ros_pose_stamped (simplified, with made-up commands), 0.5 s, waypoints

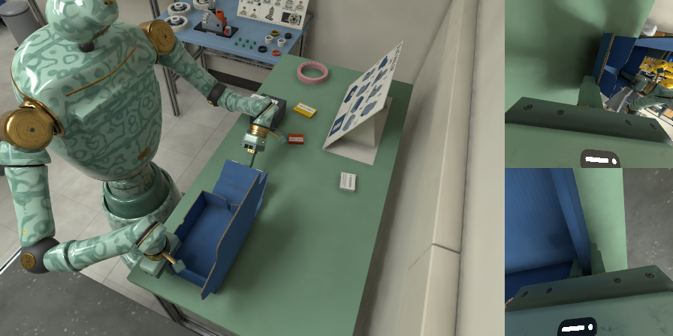R 469 -263 806, 8 2 -100, 8 -100 -1, 9. L 497 118 859, 10 -73 -68, 6 -67 74, 0. Base. Camera 859 -461 1726, -32 54 -78, 87 50 -1
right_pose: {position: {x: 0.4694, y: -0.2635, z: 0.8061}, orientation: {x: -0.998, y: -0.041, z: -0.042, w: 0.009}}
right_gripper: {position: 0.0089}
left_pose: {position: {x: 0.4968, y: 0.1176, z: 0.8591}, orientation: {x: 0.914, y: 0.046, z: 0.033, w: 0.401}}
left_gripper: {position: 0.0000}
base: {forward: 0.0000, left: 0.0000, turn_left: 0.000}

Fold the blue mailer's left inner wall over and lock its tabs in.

right_pose: {position: {x: 0.4693, y: -0.2628, z: 0.8059}, orientation: {x: -0.998, y: -0.042, z: -0.043, w: 0.004}}
right_gripper: {position: 0.0000}
left_pose: {position: {x: 0.4988, y: 0.0874, z: 0.8884}, orientation: {x: 0.937, y: 0.045, z: 0.026, w: 0.345}}
left_gripper: {position: 0.0001}
base: {forward: 0.0001, left: 0.0000, turn_left: 0.000}
